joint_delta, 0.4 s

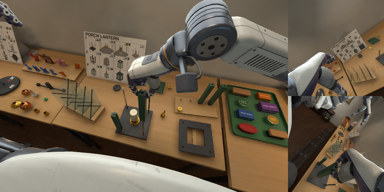R joints 87 22 -69 124 90 -70 15, 332 74 1151, -1 3 -100, 4 100 3, 8, tips 15 30 124, 15 61 126, 6 45 63, -10 43 56, -22 42 51. L joints -3 79 58 114 89 -109 15, 358 485 1269, 0 0 -100, -100 0 0, 96, tips 15 12 123, 21 -106 124, 4 -106 125, -13 -107 122, -28 -104 102. Torso joints 751. Base. Head 14 55. Camera 120 17 1452, 56 14 -82, 24 -97 0

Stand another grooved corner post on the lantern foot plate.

R490502492505488506499492t502518494i503484494m500499500r500500500l501500500 B500500500
